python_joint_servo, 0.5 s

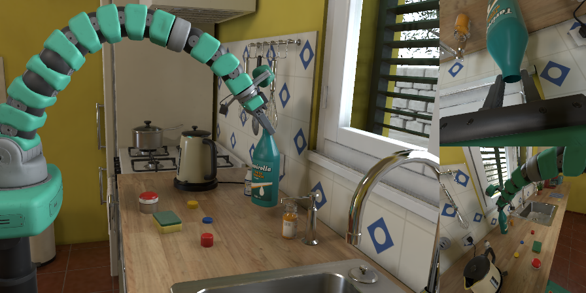R joints 14 13 -7 18 14 12 -6, 772 -84 292, 58 -7 -81, 11 99 -1, 30. Torso joints 442. Camera 291 -1172 496, 28 94 -22, 96 -28 3
arm.servo_j([0.247, 0.218, -0.114, 0.310, 0.245, 0.206, -0.098])
arm.gripper.move(0.030)
torso.move(0.442)

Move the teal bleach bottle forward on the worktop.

arm.servo_j([0.221, 0.183, -0.081, 0.388, 0.246, 0.143, -0.141])
arm.gripper.move(0.000)
